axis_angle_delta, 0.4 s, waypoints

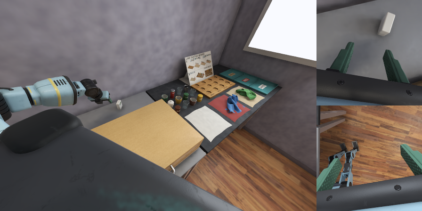R 410 -434 1237, 0 0 -100, 0 -100 0, 110. L 436 614 956, 41 25 -88, 53 -85 0, 55. Base. Head 26 43. Camera 89 36 1445, 66 32 -68, 43 -90 0

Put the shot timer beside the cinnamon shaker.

right position: 0.0 0.0 0.0
left position: 7.2 -0.7 -4.0; rotation: 0.15 -0.30 -0.94 7.1
base: 0.0 0.0 0.0
head: -0.1 0.0
